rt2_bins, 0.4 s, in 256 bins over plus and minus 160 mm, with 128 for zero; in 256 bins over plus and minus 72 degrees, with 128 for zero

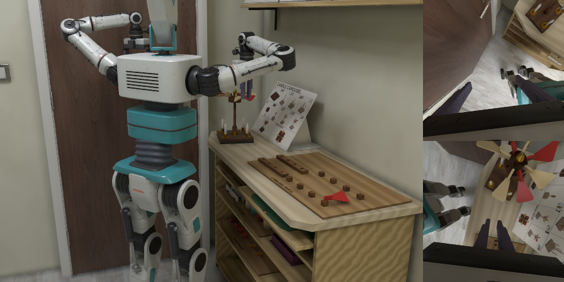R 434 -179 1109, 0 1 -100, 86 -50 0, 20. L 262 326 1201, 0 0 -100, 0 -100 0, 128. Base. Camera -1308 -1155 1492, 79 53 -29, 56 -83 -1

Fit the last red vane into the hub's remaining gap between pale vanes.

0 74 56 91 128 130 97 214 128 128 128 128 128 128 0 128 128 128
